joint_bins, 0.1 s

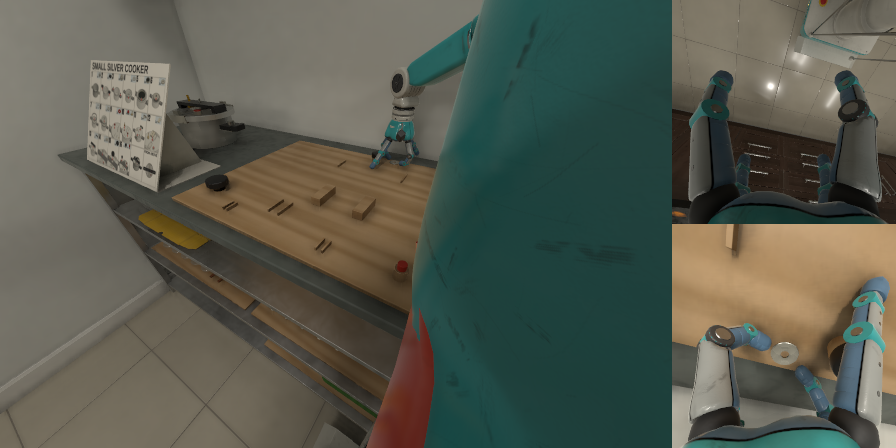R joints 16 80 -41 49 100 -65 -6, 297 -752 11, 0 0 -100, 89 -47 0, 40, tips 0 -26 111, 92 0 112, 0 27 111, -96 0 109. L joints 61 81 -70 139 -98 79 -48, 301 298 149, 0 0 -100, -50 -87 0, 126, tips 0 73 123, 73 0 123, 0 -73 123, -73 0 123. Torso joints 506. Base. Head -60 38. Camera 119 -75 292, 39 -68 -62, -87 -50 0

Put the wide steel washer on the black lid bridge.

128 127 128 127 128 128 127 81 128 128 128 128 128 128 128 128 128 128 128 128 128 128 128 128 128 128 128 255 128 128 128 128 128 128 128 128 128 128 128 128 128 128 128 128 128 128
